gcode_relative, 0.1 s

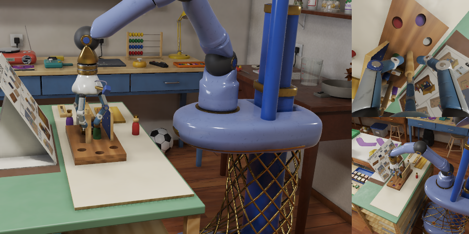R 533 92 104, 1 0 -100, 100 0 1, 33, tips 0 -25 146, 21 12 146, -21 12 147. Base. Camera 696 1396 521, -31 -90 -29, -95 31 4

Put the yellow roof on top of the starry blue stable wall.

G91 G1 X0.3 Y0.0 Z11.8 A0.0 B0.0 C0.0 S43.7
